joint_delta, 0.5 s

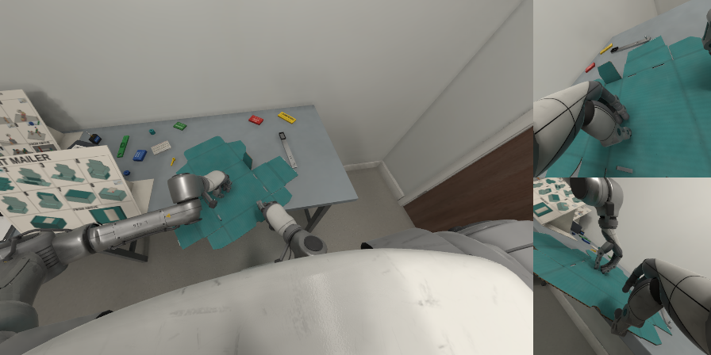R joints -16 32 -58 121 -58 -39 69, 358 -63 41, 49 20 -85, 79 32 52, 21, tips 15 25 122, 17 77 124, 7 47 80, -11 43 71. L joints 34 45 -75 119 15 -55 52, 497 73 19, 1 -1 -100, -77 64 -1, 14, tips 16 -35 134, 25 -65 135, 6 -66 136, -12 -67 131. Torso joints 818. Base. Head -13 58. Camera 120 -17 682, 52 -12 -85, -23 -97 0

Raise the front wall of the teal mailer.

R510462539395436577577499t499500500i500500500m500500500r500500500 L495491493477493509499499t500499500i500500500m500500500r500500500 T499 B500500500
